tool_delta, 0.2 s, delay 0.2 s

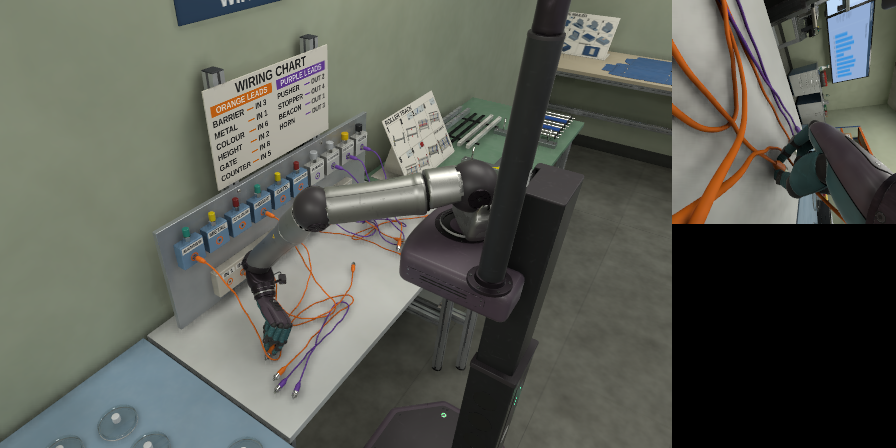R -178 1041 892, -27 81 -52, 82 -8 -56, 2, tips 13 34 124, 17 57 125, 6 44 68, -10 40 60, -21 40 54. Base. Camera 1055, 0 58 82, 100 0 0

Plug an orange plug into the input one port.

R509496480504500504498t505524491i503477490m500500495r499502496l500501497 B500500500
